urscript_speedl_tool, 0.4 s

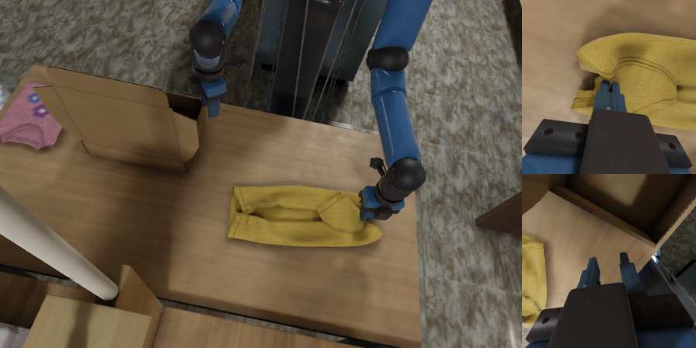R -62 748 620, 0 100 0, -47 0 88, 33. L 369 862 376, -4 100 0, -100 -4 4, 4. Base. Camera 901, 8 87 49, 100 -10 0

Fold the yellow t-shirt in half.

speedl(in_tool([0.000, 0.000, 0.000, 0.00, 0.00, 0.00]), a=5) # right
rq_move(166) # right
speedl(in_tool([-0.001, 0.049, -0.075, 0.26, 0.00, 0.00]), a=5) # left
rq_move(251) # left
set_base([0.000, 0.000, 0.000])
